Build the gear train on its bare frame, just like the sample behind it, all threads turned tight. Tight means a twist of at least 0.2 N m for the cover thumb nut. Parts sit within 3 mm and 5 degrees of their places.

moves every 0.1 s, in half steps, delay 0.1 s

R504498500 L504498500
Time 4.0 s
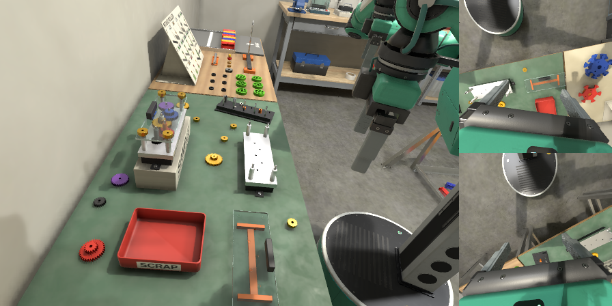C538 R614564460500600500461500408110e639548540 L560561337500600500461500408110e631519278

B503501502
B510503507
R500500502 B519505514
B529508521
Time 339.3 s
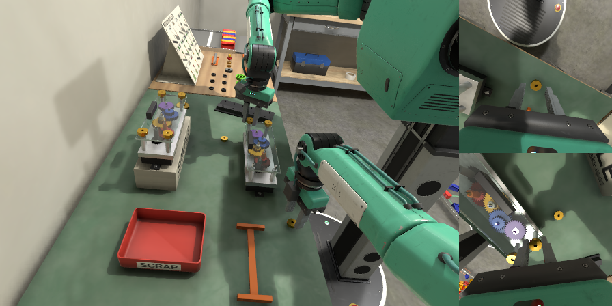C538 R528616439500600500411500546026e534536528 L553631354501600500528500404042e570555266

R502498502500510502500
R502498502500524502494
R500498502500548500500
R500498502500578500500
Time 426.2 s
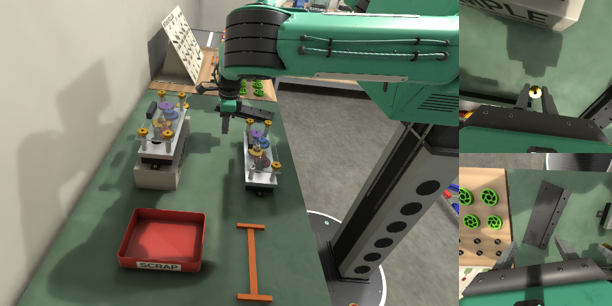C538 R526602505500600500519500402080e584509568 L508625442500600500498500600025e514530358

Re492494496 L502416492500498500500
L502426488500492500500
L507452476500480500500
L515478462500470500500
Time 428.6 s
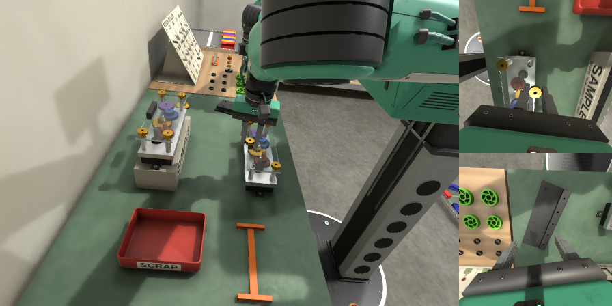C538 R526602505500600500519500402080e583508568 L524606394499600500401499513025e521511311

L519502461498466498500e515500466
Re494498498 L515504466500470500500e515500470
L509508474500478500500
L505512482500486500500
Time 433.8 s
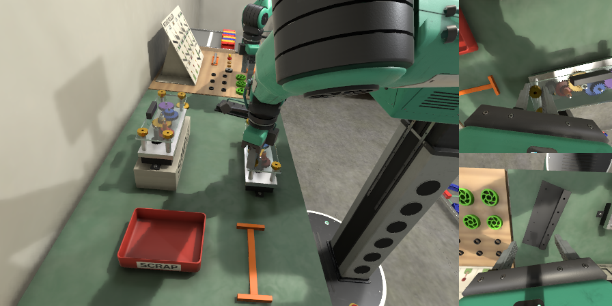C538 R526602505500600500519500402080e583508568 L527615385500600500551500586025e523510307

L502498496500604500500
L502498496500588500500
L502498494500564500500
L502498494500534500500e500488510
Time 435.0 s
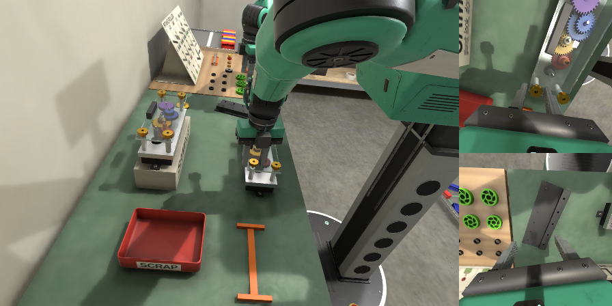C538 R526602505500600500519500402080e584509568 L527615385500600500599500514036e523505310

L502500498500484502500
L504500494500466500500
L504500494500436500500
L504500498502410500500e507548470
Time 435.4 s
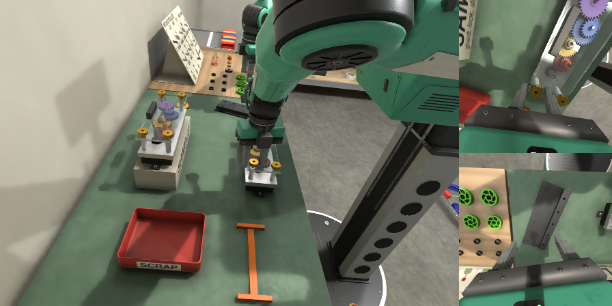C538 R526602505500600500519500402080e584509568 L527615385499600500596501527036e523506310

L502500498502396500500e509558468
Re492496496 L502502496500394500500
L502500498500394502500
L502498500500394502500
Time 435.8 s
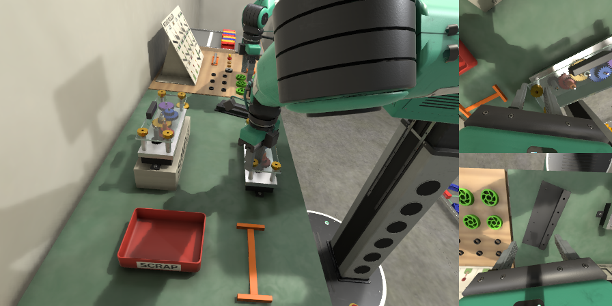C538 R526602505500600500519500402080e583507568 L527616384500600500555500583036e524515304

L502496500500394500500e504522490
Re494500498 L502500498500394500500e504522492
L502500498502394502500e506522490
L502500500502394502500
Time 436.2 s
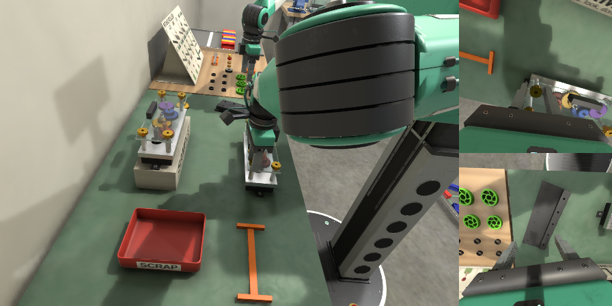C538 R526602505500600500519500402080e583508568 L527615385500600499481501598036e525520301

L502498500500394500500
L502500500500394500500
L502500498500394500500e506524492
L504498498500394500500e506522492
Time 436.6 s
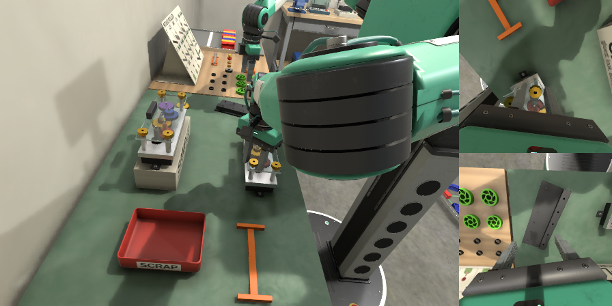C538 R526602505500600500519500402080e584509568 L527616385500600499423500564036e527526299

Re490492496 L504498498502394500500e508524490
L504500498502396500500e510526490
L502498498500396500500e508524492
L502498498500394500500e508526494
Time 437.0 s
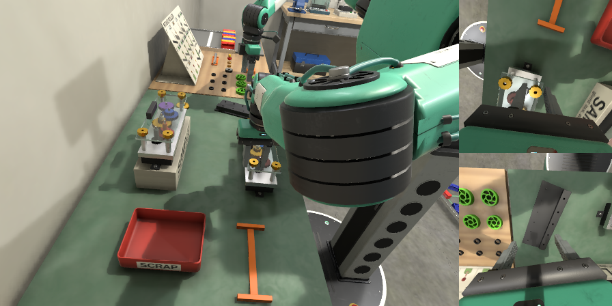C538 R526602505500600500519500402080e583508568 L527615385500600500402500482036e529531297

L502496498500394502500e508524492
L500498498500394502500e508526494
L502500498500394500500e510528494
L502500498502394500500e512528494
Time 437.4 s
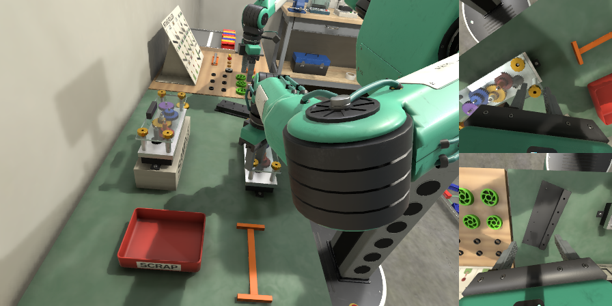C538 R526602505500600500519500402080e584508568 L527615385500600500443499418036e531536295

L502500500502394500500e510528494
L502500498500396500500e510528496
L500498498500394500500e510526496
L502498498500394502500e510526496
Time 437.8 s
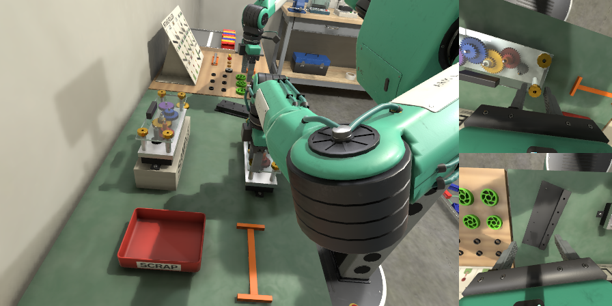C538 R526602505500600500519500402080e583508568 L527615385500600500517500401036e533542294

L504500500500394502500e510530496
L504500500502398502500e512528498
L502500498502416500500e510522498
L502498498500438500500
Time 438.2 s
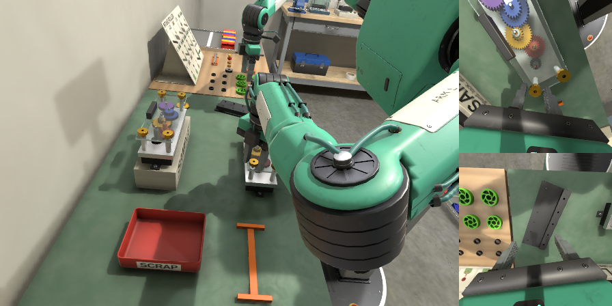C538 R526602505500600500519500402080e583508568 L527615385499600500581500442036e535548293

L502500498500466500500
hold
hold
L502498498500500500485
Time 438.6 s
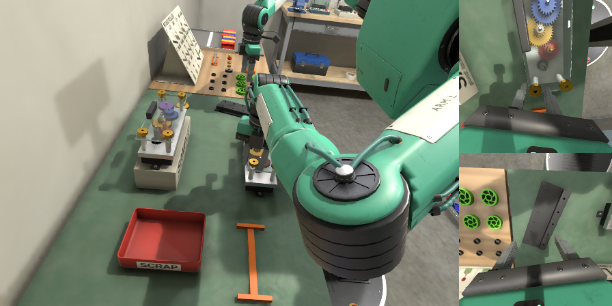C538 R526602505500600500519500402080e583508568 L527616384500600500595500468036e536550293

hold
hold
hold
L504498500500504500500
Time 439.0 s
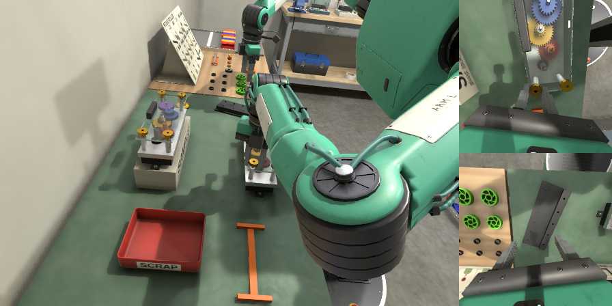C538 R526602505500600500519500402080e583508568 L527616384500600500595500468025e536550293

L502498500500516500494
L502498500500534500500
L502498500500564500500
L504500500500592500500e488472504
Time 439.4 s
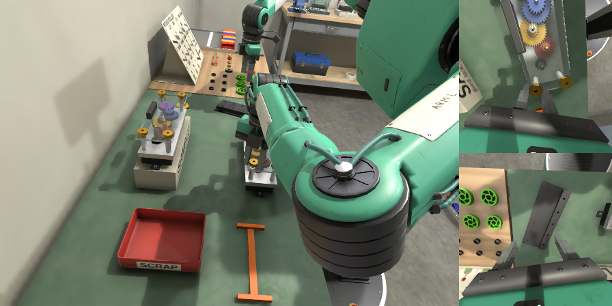C538 R526602505500600500519500402080e583508568 L527616384500600500587500451025e536550293

L504498500500604500500e486466504
L504498498500606500500e488470504
L506498498498606500500e488474504
L506498498498606500500e488474506
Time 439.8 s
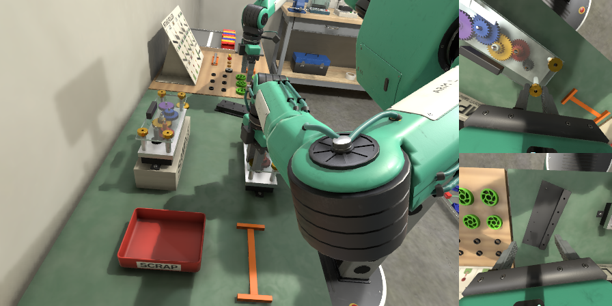C538 R526602505500600500519500402080e583508568 L527616385499600500530501405025e533544293

L506498496498606498500e490474506
L504498496498606498500e490472506
L504498494498606498500e490472506
L504498494498604500500e490472506
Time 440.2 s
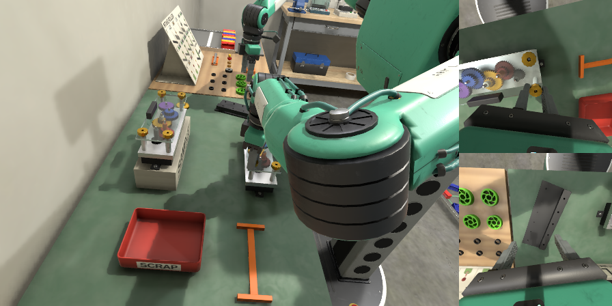C538 R526602505500600500519500402080e583508568 L527616385500600500454500411025e531538295

L502498494498604500500e490472508
L502498492498606500500e490472508
L502498492498606500500e490474510
L502498492498606500500e490472510
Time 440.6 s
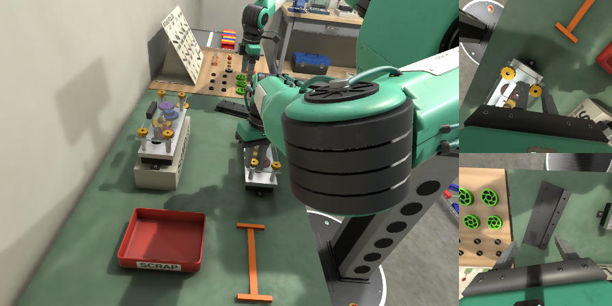C538 R527602505500600500519500402080e583508568 L527616386500600501405500469025e529532296

L500498492498606500500
L500498492498606502500
L500498494498606502500
L500498496498606502500e490472514
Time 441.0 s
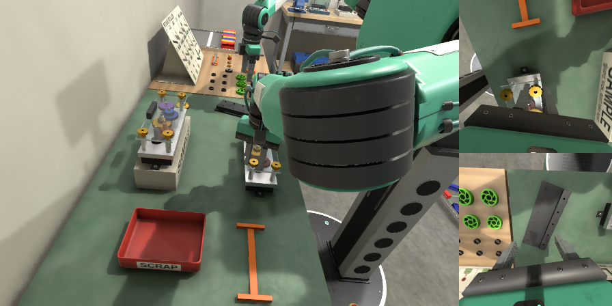C538 R526602505500600500519500402080e583508568 L527616385500600500411500545025e528527298

L500498496498606502500e490470514
L500500496498606500500e490472514
L500498496498604500500e492474512
L500498496500606500500e494474510
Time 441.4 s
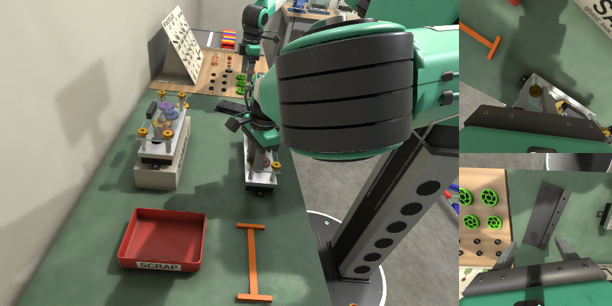C538 R526602505500600500519500402080e583508568 L528616385500600500468500595025e526522300

L500498494500606500500e494474514
L500498494500604502500e494474516
L500498496500604502500
L500498496500606500500
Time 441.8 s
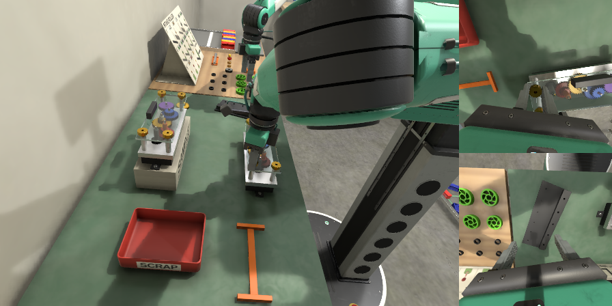C538 R526602505500600500519500402080e583508568 L528616385500600500544500590025e525516303

L500498496498606500500
L502498496498602502500
L502498496500584502500
L502498496500562500500e496480512
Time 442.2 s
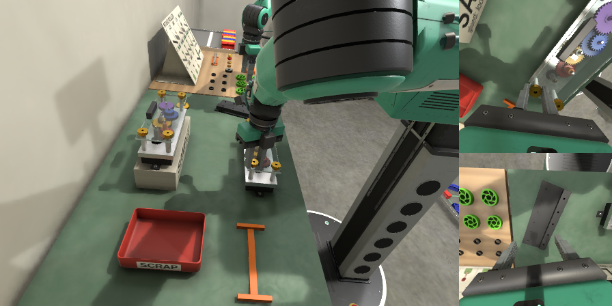C538 R526602505500600500519500402080e583508568 L527616385499600500593501536025e523512306

L502498496498534500500e496486510
Le498494504
L502498496500502500500
hold
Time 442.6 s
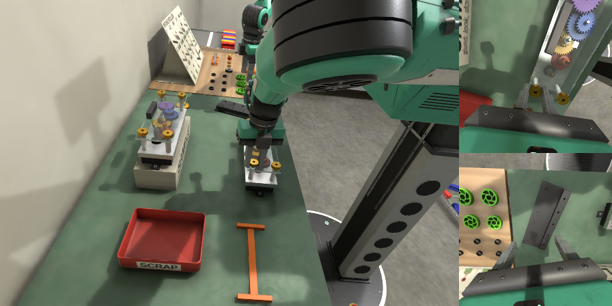C538 R526602505500600500519500402080e583508568 L527616385499600500599501515025e523510307

hold
L502498496500498500514
L502498496500498500511
hold
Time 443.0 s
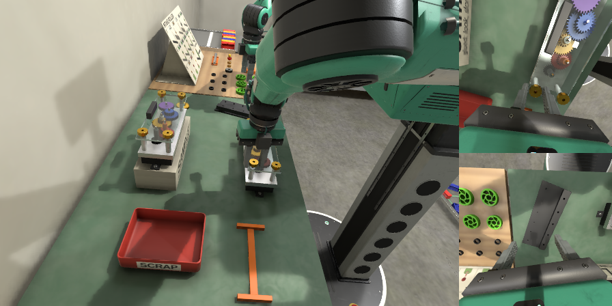C538 R526602505500600500519500402080e583508568 L527616385500600500599500515039e523509307

hold
L500498498500498500500
L500498498500484500500
L502500498500466500500
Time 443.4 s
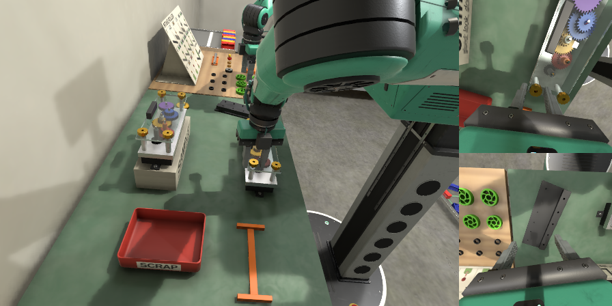C538 R526602505500600500519500402080e583508568 L527616384500600500599500517036e523509307

L502500498500436500500
L502498498500410502500
L502498498500398502500e504522488
L502500498500394500500e504522488
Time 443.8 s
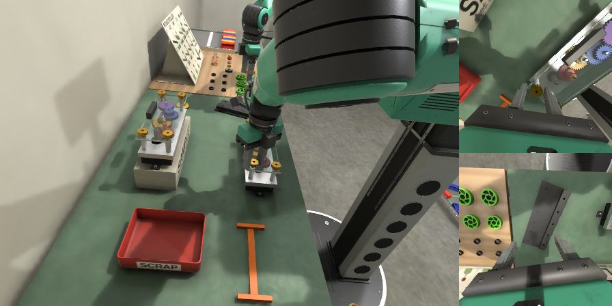C538 R526602505500600500519500402080e583508568 L527616384499600500577501563036e524513305

L500498500502392500500e506522486
L502500500502394500500
L504498500500396500500
L504498498500394500500
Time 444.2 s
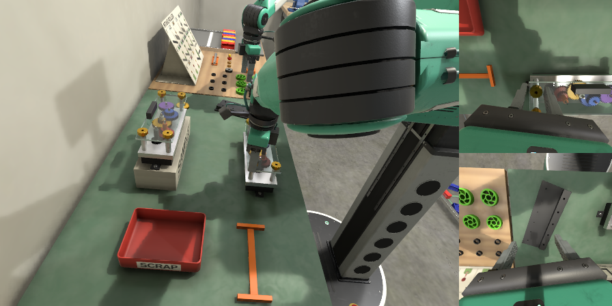C538 R526602505500600500519500402080e584509568 L527616385500600500510500600036e525517302

L502498498500394502500e506522488
L502500498500394502500e504520492
L502500498500394500500
L502500500500396500500
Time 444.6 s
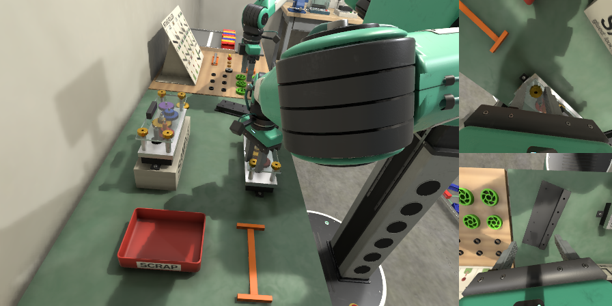C538 R526602505500600500519500402080e584508568 L527616385499600500437500577036e526522300

L500498498500394500500
L502500498502394500500e508524492
L502498498502394500500
L502498498500394500500
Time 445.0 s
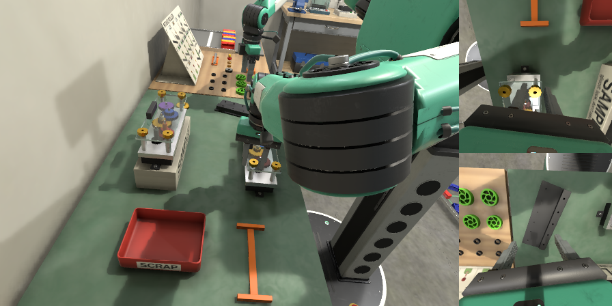C538 R526602505500600500519500402080e584509568 L527615385500600500401500511036e528528298

L502500498500394500500
L502500498500394500500e508524494
L502500500500394500500e506522496
L502498500500396502500e508524496
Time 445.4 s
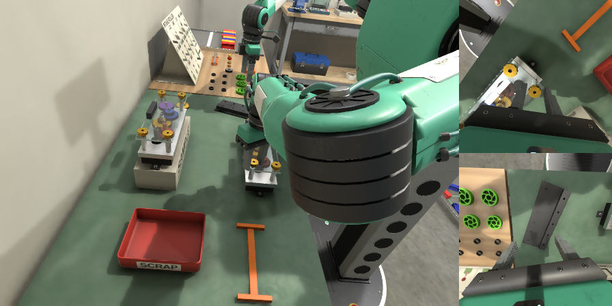C538 R526602505500600500519500402080e583508568 L527615385500600500422500438036e530534296

L502500498500396502500e510528494
L502498498502394500500e510524494
L502498498502394500500
L504498498500394500500
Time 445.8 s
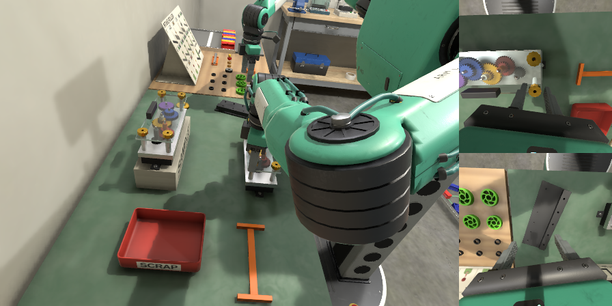C538 R526602505500600500519500402080e583508568 L527616385500600500488500401036e532539295

L502498498500394502500
L504500498500394502500e510526496
L504500498502394500500e510522496
L502498498502398500500e510524498
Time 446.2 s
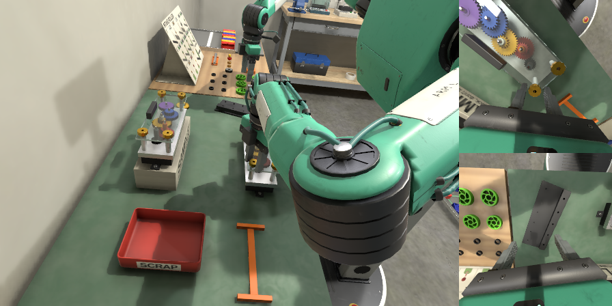C538 R526602505500600500519500402080e583508568 L527615384500600500561500421036e534545293

L500498500500416500500e510522498
L500500500500438500500e506516502
L502502498500466500500
L502500498
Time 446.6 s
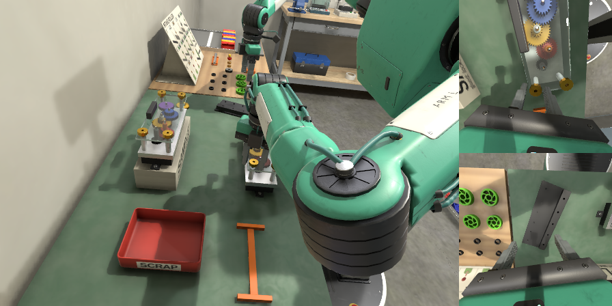C538 R526602505500600500519500402080e583507568 L527616384500600500594500466036e536549293

hold
L502498500500500502485
hold
hold
